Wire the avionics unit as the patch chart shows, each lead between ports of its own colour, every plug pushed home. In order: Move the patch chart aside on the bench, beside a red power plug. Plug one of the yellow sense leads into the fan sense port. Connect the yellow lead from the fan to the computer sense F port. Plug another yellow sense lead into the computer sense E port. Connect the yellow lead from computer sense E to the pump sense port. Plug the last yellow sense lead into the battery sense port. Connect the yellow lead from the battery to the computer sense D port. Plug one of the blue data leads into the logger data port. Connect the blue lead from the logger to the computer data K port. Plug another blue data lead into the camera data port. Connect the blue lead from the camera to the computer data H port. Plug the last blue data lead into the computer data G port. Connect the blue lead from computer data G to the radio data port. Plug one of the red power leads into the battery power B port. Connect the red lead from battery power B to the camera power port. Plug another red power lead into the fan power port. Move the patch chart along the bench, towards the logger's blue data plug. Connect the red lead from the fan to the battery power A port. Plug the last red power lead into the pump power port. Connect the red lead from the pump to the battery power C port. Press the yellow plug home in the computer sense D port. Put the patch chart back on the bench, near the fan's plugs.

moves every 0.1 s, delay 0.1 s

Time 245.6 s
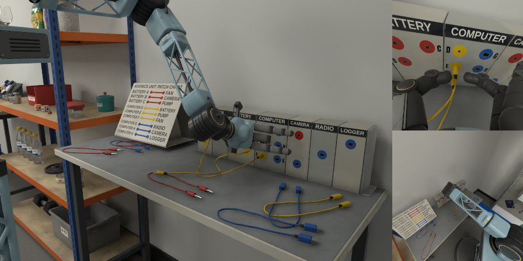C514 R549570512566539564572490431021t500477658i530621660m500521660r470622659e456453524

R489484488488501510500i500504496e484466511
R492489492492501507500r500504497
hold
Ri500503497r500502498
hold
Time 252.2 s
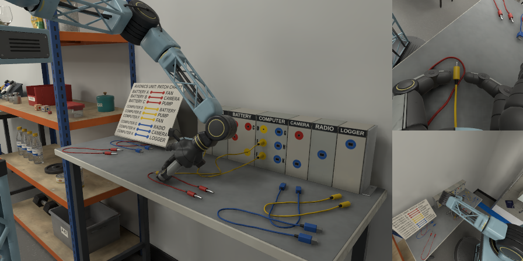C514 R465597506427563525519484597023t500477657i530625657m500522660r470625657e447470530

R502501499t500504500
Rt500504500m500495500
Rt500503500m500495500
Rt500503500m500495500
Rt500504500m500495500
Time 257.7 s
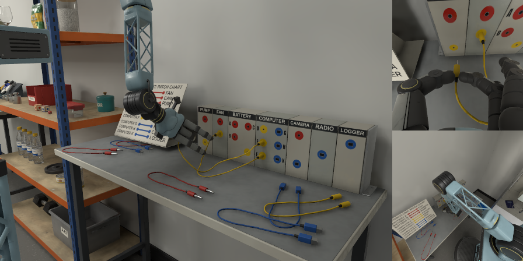C514 R488577545555560558568508427006t500483659i530594677m500512661r470595677e439422532

R523522526500503500500e499519506
R522520523t500523484m500467474e500518505
R516515518e501514503
R508508510e503507500
R503503503e501502500
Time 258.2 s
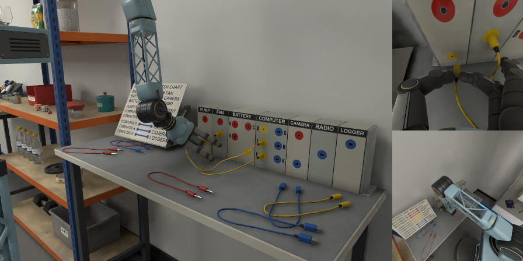C514 R498586556558560555564508424005t500483659i530594677m500512661r470595677e439431534

hold
hold
hold
R498501505
R497503511
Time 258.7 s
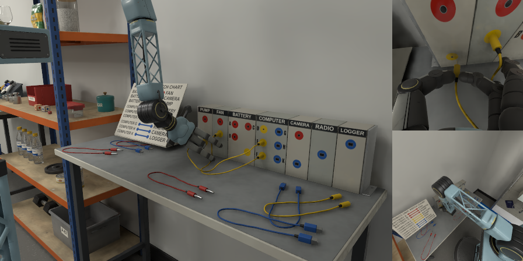C514 R498586556558560555564508424005t500483659i530594677m500512661r470595677e439431535

R498503511500499500500
R501501507t500522485i500499500m500468476r500499500
R503500504t500519488i500496501m500472481r500497501
R503499504t500516490m500475484
R503500505t500518488i500498501m500472481
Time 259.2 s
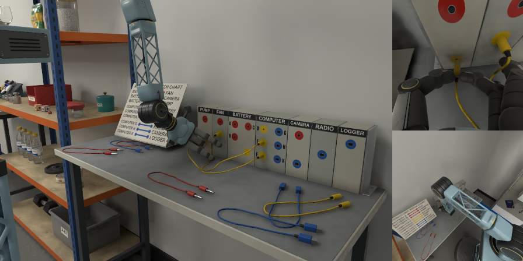C514 R498587560558560555564508424005t500483659i530593677m500512661r470594677e438432535

R503499505t500520486i500501500m500469478r500500499
Rt500522484m500467474
Rt500523484m500465473r500501500
Rt500523483r500501500
hold
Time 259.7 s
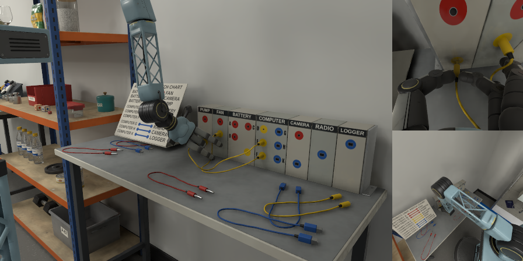C514 R498587561558560555564508424005t500483660i530595676m500512662r470594676e438432535

R502500502501499500500
R503500501504498496500
R503499501507497492500
R504498501509497490500
R504498501510497489500e500531504
R504498501511497489500
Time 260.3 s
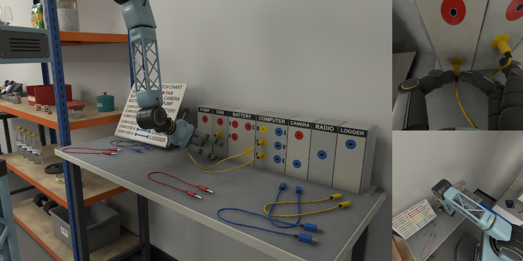C514 R499587561562550561567508426005t500483659i530595676m500512662r470594676e440439536

R504499502511497489500
R505499503511497489500
R504500503510497490500
R505499505507498493500
R506499507
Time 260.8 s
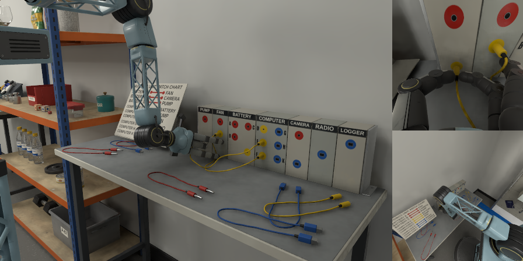C514 R500586561565528570571508430005t500483659i530595676m500512662r470594676e441454536

R507498508
R509498509
R509499510
R509498510
hold
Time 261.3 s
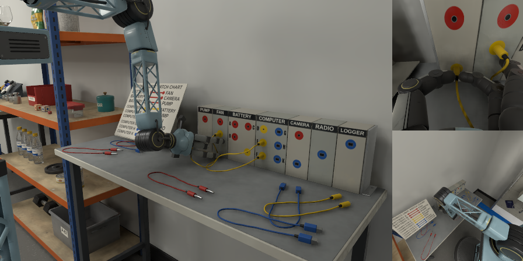C514 R501586562566524571572508431005t500483659i530595676m500512662r470594676e441457536

hold
R505498505
R501498501t500523484i500501500m500465473r500501500
R500499501501500499500t500517489i500508496m500474481r500508496
Rt500504495i500518490m500493492r500517491
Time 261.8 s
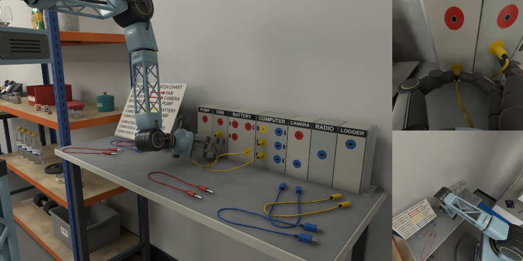C514 R501586562566524571572508431005t500483659i530596676m500512662r470595676e441457536

R501498501t500495498i500523485m500507497r500522487
Rt500493499i500522485m500510499r500521485
Rt500492500m500510500r500514489
Rt500496501m500505501
Rt500499500
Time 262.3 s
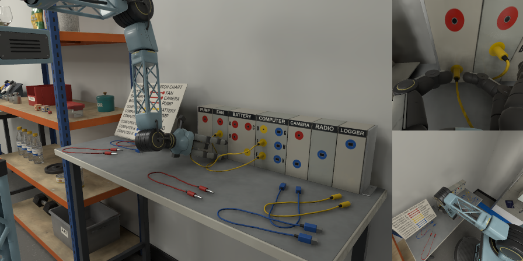C514 R501586562566523571572508431019t500478658i530622659m500520660r470621660e441457536

R499499499499500501500m500499500
R495494495495499505500
R491488490491499509500e493461504
R489484487488499511500
R488484487487498512500
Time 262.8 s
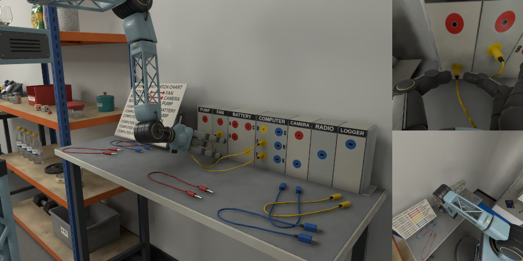C514 R498583559563535570572508431021t500477658i530624657m500521660r470624657e440449536

R488484487486498512500
R489484487487498512500
R492489492492499508500
hold
R500501500
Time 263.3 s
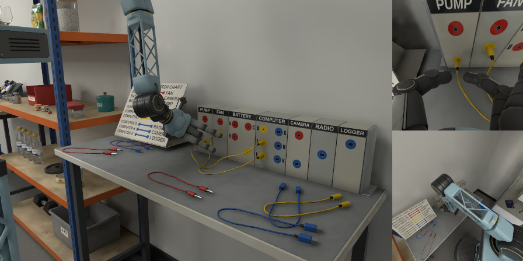C514 R493577553554556563572508431021t500477658i530624657m500521660r470624657e438426534

R501500501499500500500
hold
hold
R487494497t500498500m500502500
R473488494e485488506
